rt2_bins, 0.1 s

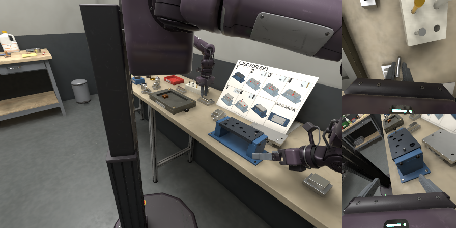R 409 -165 67, -40 72 -57, 92 28 -28, 110. L 383 471 35, 0 0 -100, 97 23 0, 17. Base. Camera -7 -592 510, 13 86 -49, 99 -15 1

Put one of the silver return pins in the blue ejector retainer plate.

0 128 128 128 128 128 128 0 128 128 126 128 128 129 217 128 128 128
